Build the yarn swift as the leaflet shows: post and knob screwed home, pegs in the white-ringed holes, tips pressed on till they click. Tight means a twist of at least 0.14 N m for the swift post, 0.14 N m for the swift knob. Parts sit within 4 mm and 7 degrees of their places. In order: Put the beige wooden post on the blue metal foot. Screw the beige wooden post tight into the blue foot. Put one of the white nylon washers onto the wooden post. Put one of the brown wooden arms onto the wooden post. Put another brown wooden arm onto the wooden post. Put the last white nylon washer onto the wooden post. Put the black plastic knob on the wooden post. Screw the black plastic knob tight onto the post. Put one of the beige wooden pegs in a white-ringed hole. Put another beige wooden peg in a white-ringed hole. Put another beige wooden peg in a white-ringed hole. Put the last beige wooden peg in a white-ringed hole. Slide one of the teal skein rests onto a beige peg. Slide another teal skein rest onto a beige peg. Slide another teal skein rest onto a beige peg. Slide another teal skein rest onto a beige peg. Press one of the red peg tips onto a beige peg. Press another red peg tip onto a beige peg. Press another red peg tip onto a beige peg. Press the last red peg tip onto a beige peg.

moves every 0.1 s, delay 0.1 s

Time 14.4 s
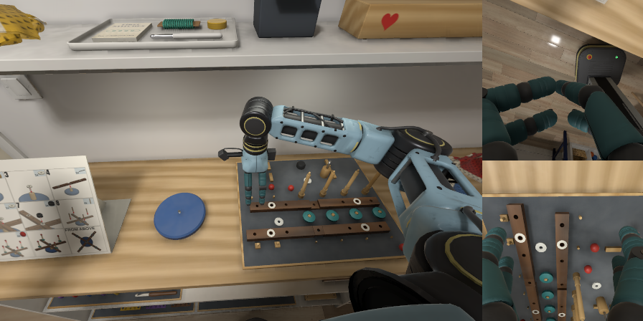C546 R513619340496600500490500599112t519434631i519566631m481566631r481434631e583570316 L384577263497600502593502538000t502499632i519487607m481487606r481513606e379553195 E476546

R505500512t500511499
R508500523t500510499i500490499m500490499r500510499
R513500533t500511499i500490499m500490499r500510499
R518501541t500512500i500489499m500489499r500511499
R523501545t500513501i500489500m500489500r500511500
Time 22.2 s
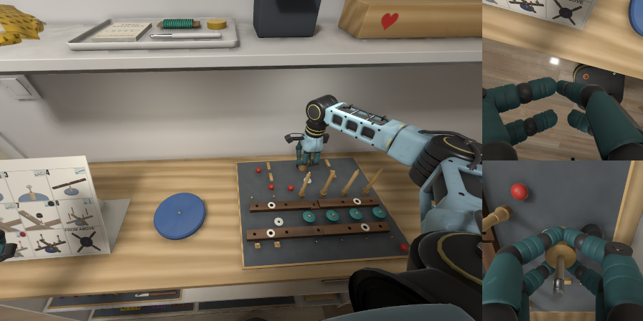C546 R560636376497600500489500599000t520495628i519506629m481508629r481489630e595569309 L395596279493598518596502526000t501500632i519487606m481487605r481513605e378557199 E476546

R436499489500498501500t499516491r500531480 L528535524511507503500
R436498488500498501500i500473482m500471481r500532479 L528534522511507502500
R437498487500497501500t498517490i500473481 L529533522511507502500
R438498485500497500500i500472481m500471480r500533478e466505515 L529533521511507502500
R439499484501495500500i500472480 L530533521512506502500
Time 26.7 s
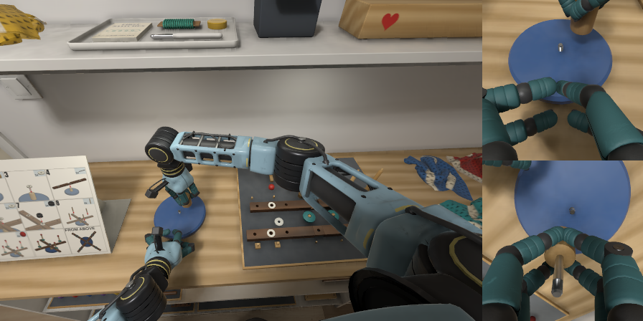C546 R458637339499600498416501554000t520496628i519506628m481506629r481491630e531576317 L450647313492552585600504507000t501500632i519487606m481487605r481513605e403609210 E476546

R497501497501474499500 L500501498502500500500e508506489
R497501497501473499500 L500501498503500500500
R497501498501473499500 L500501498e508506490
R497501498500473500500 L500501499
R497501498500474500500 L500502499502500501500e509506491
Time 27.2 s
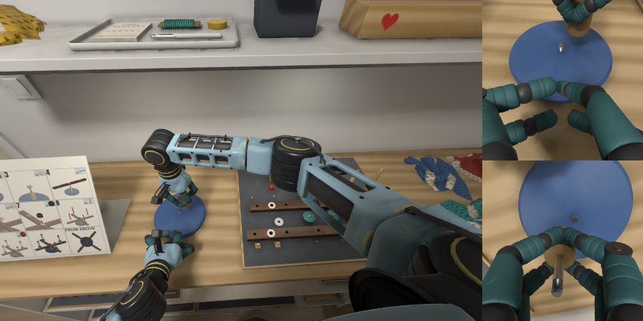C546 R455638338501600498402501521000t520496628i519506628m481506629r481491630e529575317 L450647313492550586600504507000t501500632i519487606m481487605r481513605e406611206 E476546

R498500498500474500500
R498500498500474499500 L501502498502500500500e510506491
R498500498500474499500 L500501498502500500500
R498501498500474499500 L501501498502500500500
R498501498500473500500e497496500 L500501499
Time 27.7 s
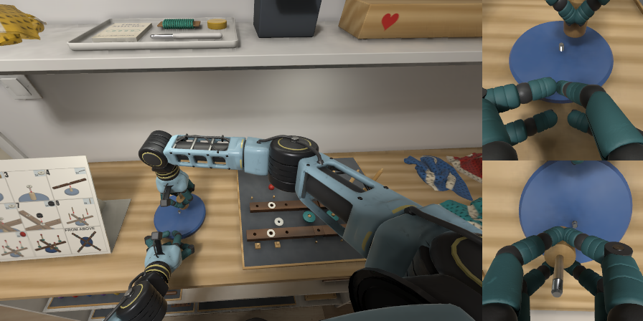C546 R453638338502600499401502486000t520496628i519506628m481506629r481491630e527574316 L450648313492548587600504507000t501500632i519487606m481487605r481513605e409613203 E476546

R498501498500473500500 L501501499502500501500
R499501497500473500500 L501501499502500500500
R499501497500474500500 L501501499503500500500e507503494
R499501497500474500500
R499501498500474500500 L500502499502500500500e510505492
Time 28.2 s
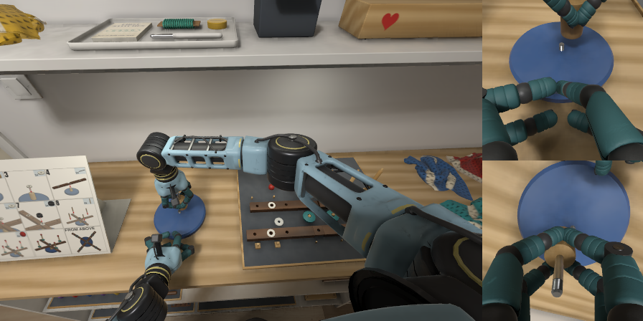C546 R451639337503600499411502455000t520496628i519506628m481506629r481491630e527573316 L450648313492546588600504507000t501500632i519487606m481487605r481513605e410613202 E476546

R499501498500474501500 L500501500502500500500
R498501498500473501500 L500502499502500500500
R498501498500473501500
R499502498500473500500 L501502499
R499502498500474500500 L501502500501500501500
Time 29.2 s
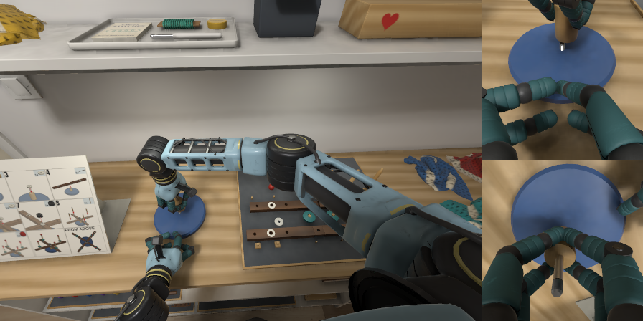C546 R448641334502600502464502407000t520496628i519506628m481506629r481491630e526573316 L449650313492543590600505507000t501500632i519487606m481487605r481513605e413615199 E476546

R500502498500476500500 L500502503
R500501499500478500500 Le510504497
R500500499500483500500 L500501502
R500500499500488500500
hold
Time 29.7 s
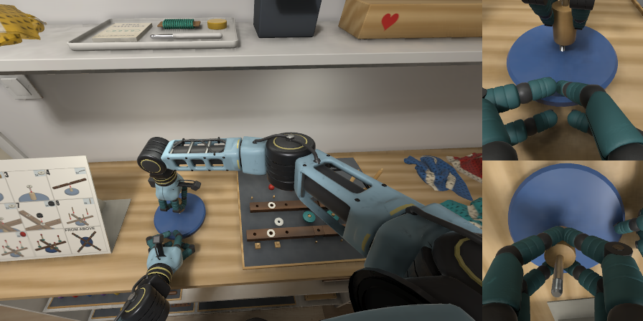C546 R448641333502600502493502400000t520496628i519506628m481506629r481491630e526573316 L449650314492542590600505507000t501500632i519487606m481487605r481513605e416616199 E476546

hold
hold
R501500500500499501500
hold
Lt499501500
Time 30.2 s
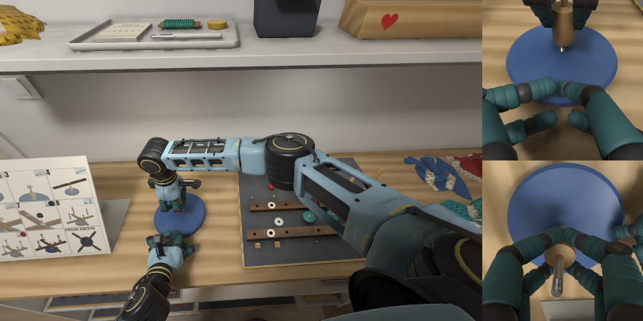C546 R448642332502600502501502400000t520496628i519506628m481506629r481491630e526573316 L449651315492542590600505507000t502499632i519487606m481487605r481513605e416616199 E476546

R501499499
hold
hold
L501501499
L501502499
hold
L500503500t499502500
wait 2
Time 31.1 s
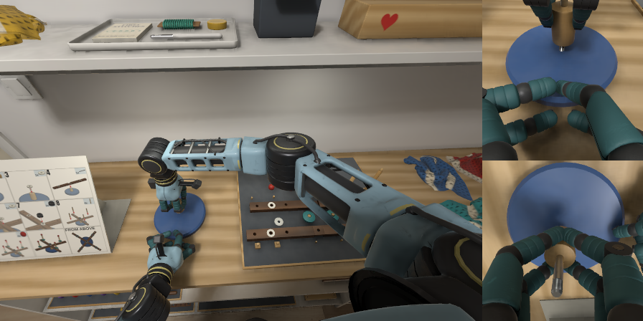C546 R448642332501600502501502400000t520496628i519506628m481506629r481491630e526573316 L449651315492542590600505507000t502499632i519487606m481487605r481513605e416617199 E476546

hold
L500503500
hold
Lt498502500
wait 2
R500500499
R499500497 Lt497502500
R498501496
hold
R500502498 Lt497503501
R500503499 Lt497503501
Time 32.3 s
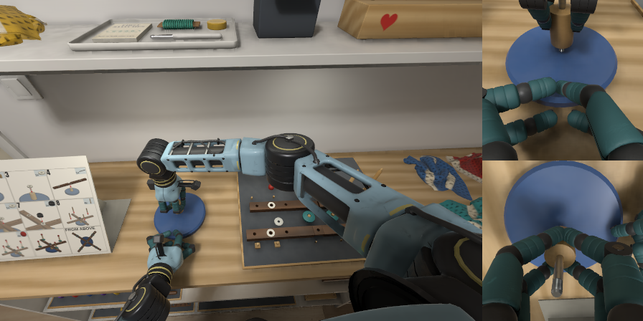C546 R445641333501600502500502400000t520496628i519506628m481506629r481491630e523572317 L447650317493542591600504505000t502499632i519487606m481487605r481513605e412615201 E476546

R501503500
R501503500 Lt498503500
R501503500 Lt498504500
R501503500 L501503500t498505500
R501503500 Lt498505499
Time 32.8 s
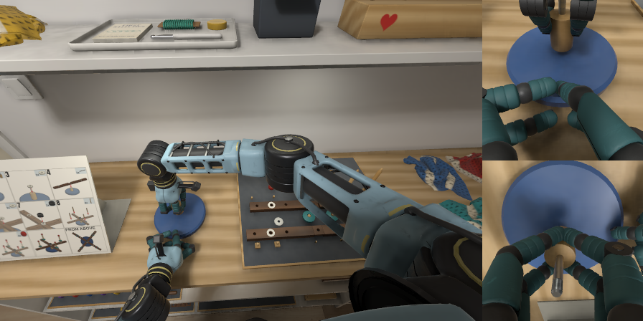C546 R445642333501600502500502400000t520496628i519506628m481506629r481491630e523573316 L447649317493542591600504505000t501498633i519487606m481487605r481513605e412615201 E476546

hold
R501503500 Lt498506499
R500502500 Lt498506500
R500503500 Lt498505500
R501499500
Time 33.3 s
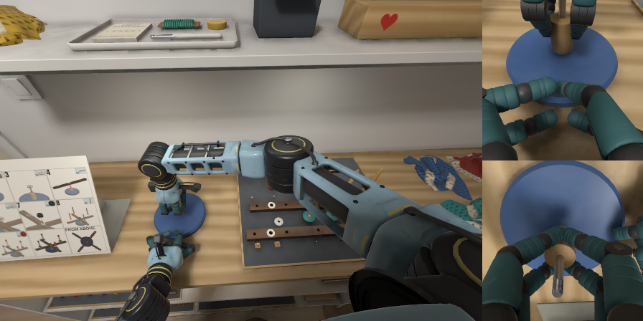C546 R445643333501600502500502400000t520496628i519506628m481506629r481491630e523573316 L447650316493542591600505505000t501500632i519487606m481487605r481513605e412615201 E476546

Lt498503499
hold
Lt498504500
hold
Lt497504501
R501500500 L501502499t497502500
R501501500 L501503499t497503501
R501502500 Lt497502500
R501503500 Lt497501500
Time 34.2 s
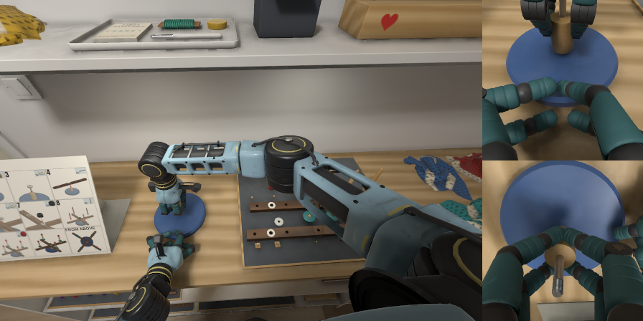C546 R447644331501600502502502400000t520496628i519506628m481506629r481491630e525574316 L449651315492542590600505507000t502501632i519487606m481487605r481513605e416617199 E476546

Lt497502500
Lt497502500
R501502500500504500500 Lt497501500
R501502500500512500500
R500502500500520500500 Lt497502500
R501501500500525500500 Lt497503500
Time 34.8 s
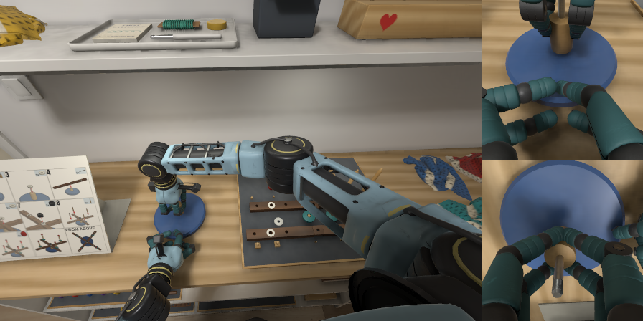C546 R445643333501600502497502400000t520496628i519506628m481506629r481491630e522573316 L447650317493542591600504505000t501499632i519487606m481487605r481513605e412616201 E476546

R501502500500527500500
R501502500500528500500 L500503500
R501501500500528500500
R501501499500528500500 Lt497503500
R501502499500528500500
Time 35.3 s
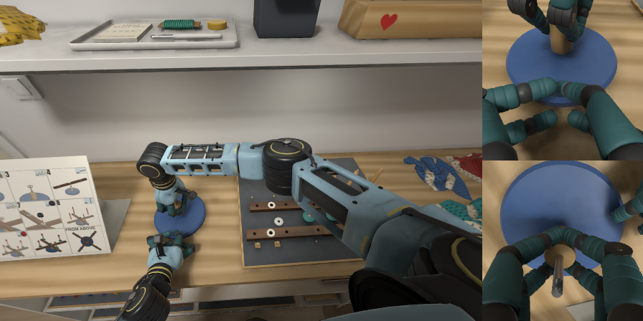C546 R445643334502600502463502407000t520496628i519506628m481506629r481491630e522574316 L447649317493542591600504505000t501499632i519487606m481487605r481513605e412616201 E476546

R501502499500528500500
R501501499500529500500
R501501499500529500500
R501502499500529500500
R501502499500528500500
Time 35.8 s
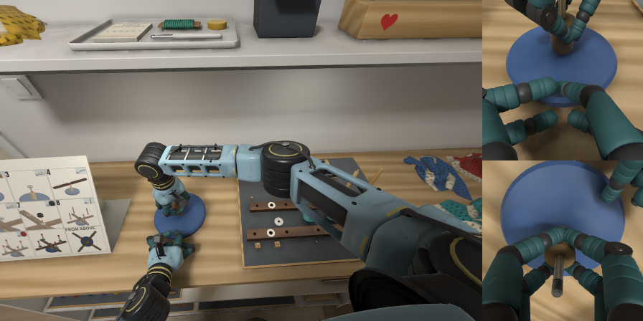C546 R445643335503600501435503424000t520496628i519506628m481506629r481491630e521575315 L447649317493542591600504505000t501499632i519487606m481487605r481513605e412615201 E476546

R502501499500528500500
R502501498500528500500
R502502498500528500500
R502502498500528500500
R502501498500528500500
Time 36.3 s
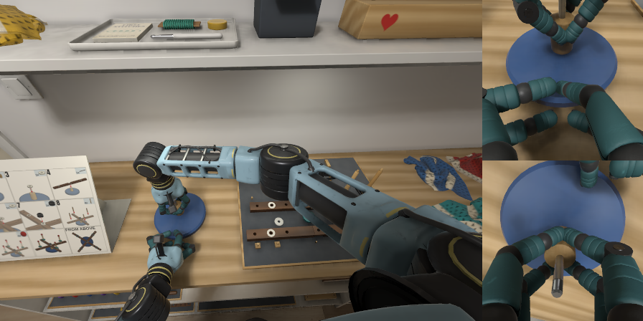C546 R448644335503600500411503455000t520496628i519506628m481506629r481491630e523577313 L449651315492542590600504507000t501499632i519487606m481487605r481513605e417617199 E476546

R502501498499528500500
R502502498499528500500
R502502497500528500500 Lt497504500
R502502497500529500500
R501501497500529500500
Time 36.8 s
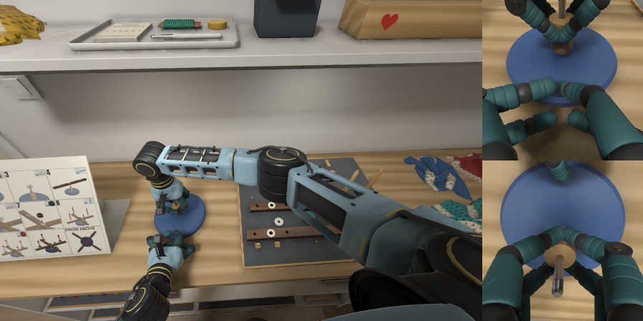C546 R449644336503600499401503490000t520496628i519506628m481506629r481491630e522578312 L449651315492542590600504507000t501499632i519487606m481487605r481513605e416617199 E476546

R501501497500529500500
R501502497500528500500
R501502497500528500500
R501501497500528500500 Lt497504501
R501501496500524500500 Lt497504501
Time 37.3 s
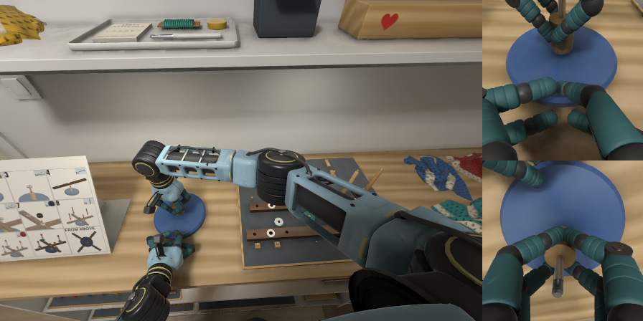C546 R449644336502600498403502524000t520496628i519506628m481506629r481491630e521579312 L449651315492542590600504507000t501499632i519487606m481487605r481513605e416617198 E476546

L500503500t497504501
R501501496 Lt498505500
L501503500
Lt498506500
L501502500t499506500
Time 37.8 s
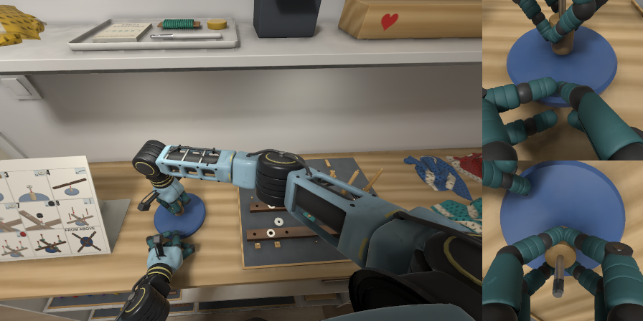C546 R450644336501600498411502546000t520496628i519506629m481506629r481491630e521580311 L449650315492542590600505507000t500498633i519487606m481487605r481513605e416616198 E476546

hold
hold
R501501497 Lt499507500
R501501498 Lt499505499
R501501499500505500500 L501502500
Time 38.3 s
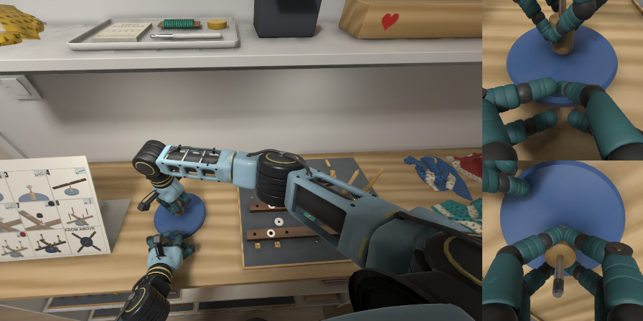C546 R450644336501600498411502547000t520496628i519506629m481506629r481491630e521580311 L449651315492542590600505507000t501500632i519487606m481487605r481513605e416616198 E476546

R501501499500513500500 L501502499t499504500
R501500499500520500500 L501503499t498503500
R500501499500525500500 Lt498502500
R500501499500527500500
R500501499500528500500 L501504500t497501500
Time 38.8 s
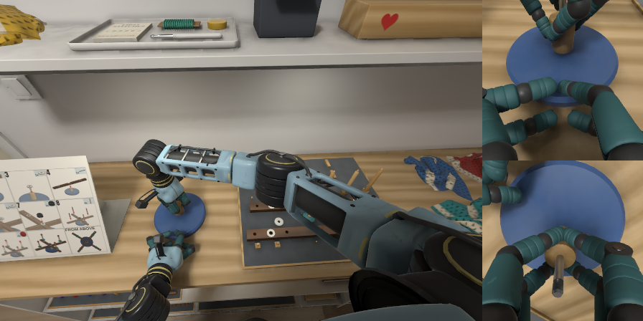C546 R451644336501600498420502560000t520496628i519506628m481506629r481491630e521580311 L449651315492542590600505507000t502502632i519487606m481487605r481513605e416617198 E476546

R500501499500528500500
R500501499500528500500 Lt497501500
R500501499500528500500 Lt497501500
R500501499500528500500 Lt497500500
R500501499500528500500 Lt497500500
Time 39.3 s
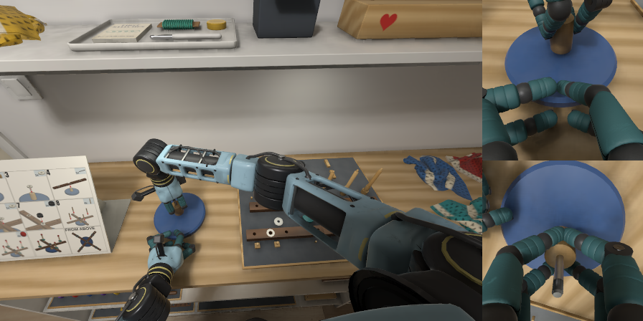C546 R449643337500600497448502586000t520496628i519506628m481506629r481491630e517580311 L447650317493542591600504505000t502501632i519487606m481487605r481513605e412616201 E476546

R500501499500528500500 L499503499
R499501499500528500500 Lt497501500
R499501499500528500500 Lt497502500
R499501499500528500500
R499501499500528500500
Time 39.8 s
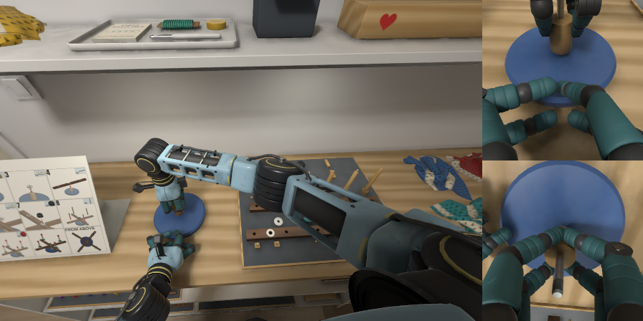C546 R450643336499600497482502598000t520496628i519506628m481506629r481491630e517582310 L447649317493542591600504505000t501500632i519487606m481487605r481513605e412616201 E476546

R499501499500528500500
R499501499500528500500
R499501499500529500500
R499501499500529500500
R499501499500528500500
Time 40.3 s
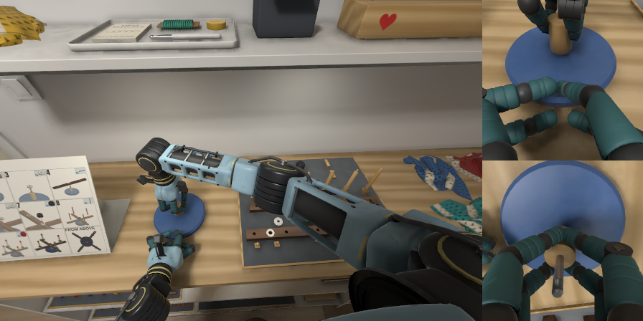C546 R450643336498600498516502599000t520496628i519506628m481506629r481491630e518583310 L446649317493542591600504505000t501500633i519487606m481487605r481513605e412616201 E476546

R499501499500528500500
R499501499500528500500
R499500499500528500500
R499501499500528500500
R499501500500528500500
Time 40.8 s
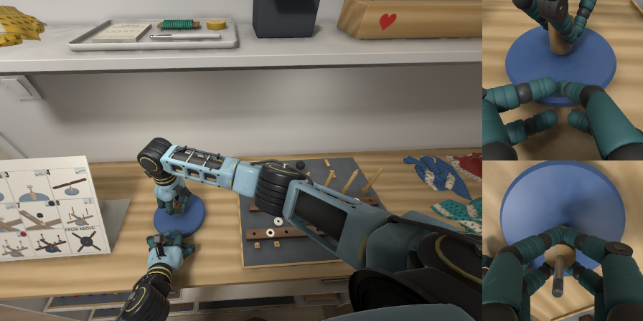C546 R450643334498600499550502586000t520496628i519506628m481506629r481491630e518585309 L446649317493542591600505505000t501500633i519487606m481487605r481513605e412616201 E476546

R499501500500528500500
R499501500500529500500 Lt497501499
R499501500500529500500
R499501500500529500500
R499500500500528500500
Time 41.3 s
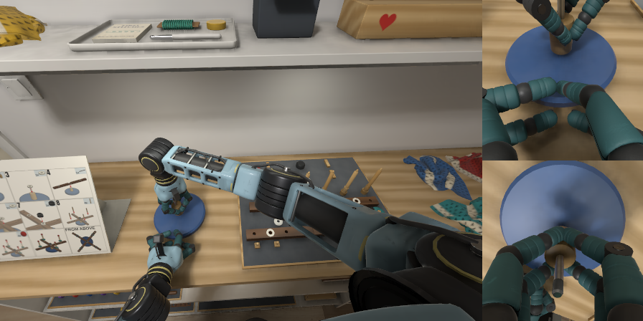C546 R450643333497600500580502559000t520496628i519506628m481506629r481491630e519587308 L446649317493542591600504505000t501500633i519487606m481487605r481513605e412616201 E476546

R500501500500528500500
R500501500500524500500
hold
hold
hold
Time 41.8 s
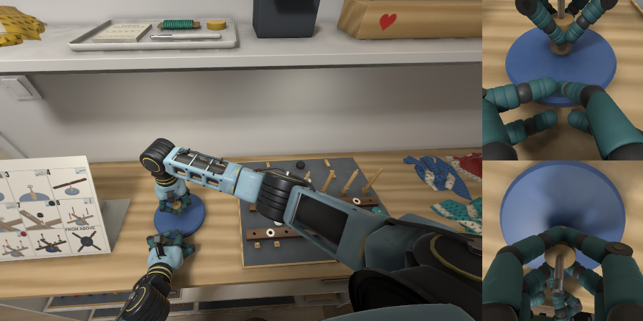C546 R450643332497600501595502530000t520496628i519506628m481506629r481491630e520589308 L446649317493542591600504505000t501500633i519487606m481487605r481513605e412616201 E476546

Lt498500499
hold
hold
R500500500
hold
hold
Lt497500499
Lt497499499
hold
hold
Lt498500499
Lt498501499
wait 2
Lt498500498
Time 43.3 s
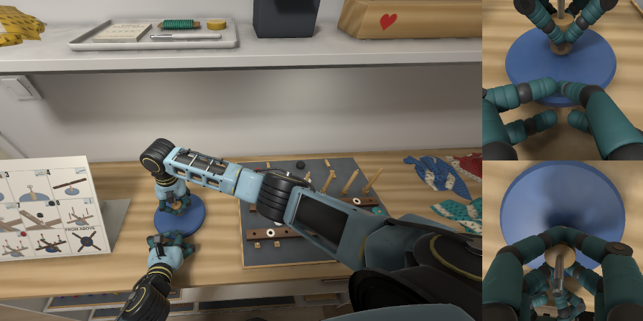C546 R450643332497600501596502527000t520496628i519506629m481506629r481491630e520589307 L447649317494542591600504505000t501500632i519487606m481487605r481513605e412616201 E476546

Rt499518489
Rt499511493i500478486m500478486r500525484
Rt499497500i500496497m500497497r500506496 Lt497498498
Rt499485503i500512502m500513502r500490501
Rt499483503i500516502m500516502r500488501
Rt498482503i500518503m500517502r500487501
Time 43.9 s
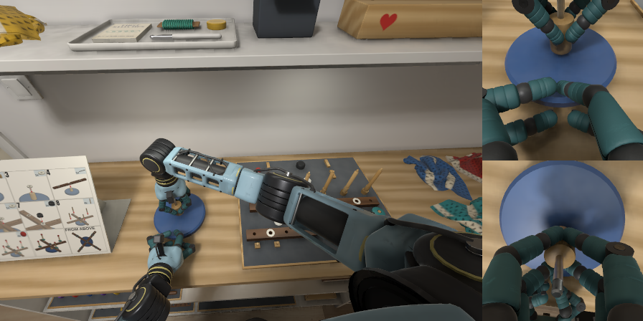C546 R450643332497600501596502527000t521493628i519507628m481508629r481489630e520589307 L447650317494542591600504505000t502500632i519487606m481487605r481513605e412616201 E476546

Rt498489502i500513502m500510502r500489501
Rt499498501i500504501m500503501r500496501 Lt497498498
Ri500499500r500501500
R499500499501500499500t500503500m500498500 Lt497497498
R498501500503498498500
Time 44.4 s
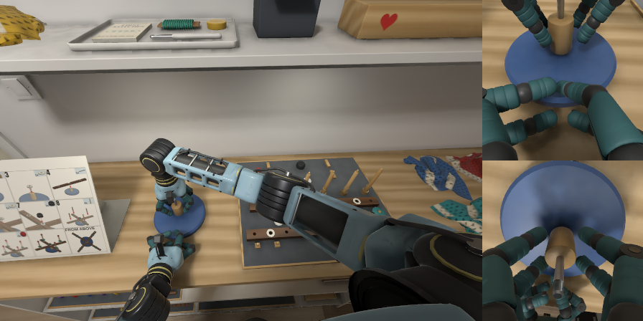C546 R452644331497600501596502529030t519477631i519523631m481522631r481477631e523590307 L449651315492542591600504506000t501500632i519487606m481487605r481513605e416617199 E476546

R498501500503480498500 Lt497498499
R498501500502458499500
R499500499501439500500
R500500499500429500500
R501500500500425500500 Lt497500499
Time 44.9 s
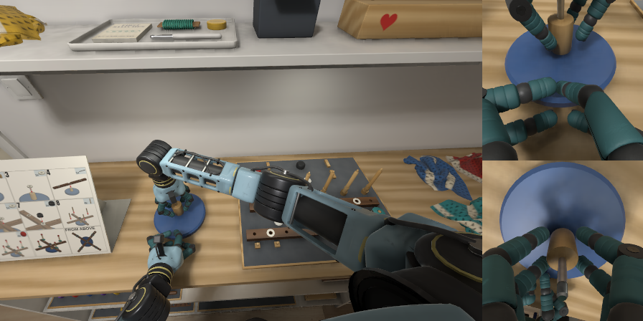C546 R450644333499600503587500549027t519479631i519522631m481521631r481479631e519587307 L447649317494542591600504505000t501499633i519487606m481487605r481513605e412616201 E476546

R500499500500424500500e502490508 Lt497500499
R500500500500424500500 Lt498499498
R500500500500424500500 L499504500t498500498
R501500500499423500500 L499503500
R501500500499423500500 Lt498502499
